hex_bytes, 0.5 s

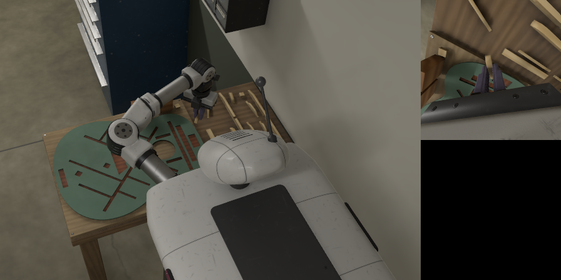R 54 1344 1173, 0 100 0, 92 0 -40, 10. Base. Camera 1404, 6 78 62, 100 -7 0

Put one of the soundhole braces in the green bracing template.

5905FC7FB7F1803C5FFFF800800800
